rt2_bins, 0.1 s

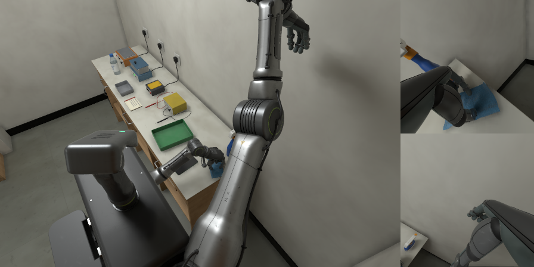R 699 121 1627, 0 0 -100, 100 0 0, 114, tips 18 -13 147, 25 124 148, 5 125 149, -15 125 145, -33 123 122. L 562 270 868, 0 0 -100, -97 26 0, 20, tips 18 -26 148, 26 -76 149, 7 -51 86, -12 -48 77, -26 -47 70. Camera 76 -340 2038, 35 57 -74, 83 -56 -3

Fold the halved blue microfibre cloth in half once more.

0 128 128 128 128 128 128 0 128 128 128 128 128 128 128 128 128 128 128 128 128 128 128 128 134 127 128 128 132 207 128 128 128 128 128 128 128 128 128 128 128 128 128 128 128
